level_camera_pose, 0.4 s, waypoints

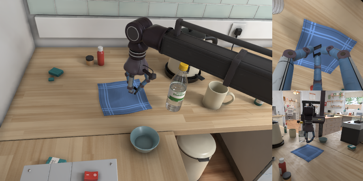R 32 547 644, 0 100 0, -99 0 -14, 17, tips 0 -19 147, 13 8 145, -13 8 145. Camera 623, 5 66 75, 100 -7 0
R508637411500600500401500486017t500500500i500500500m500500500

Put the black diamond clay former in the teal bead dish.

R509637406500600500401500486002t500512494i496491496m505491496
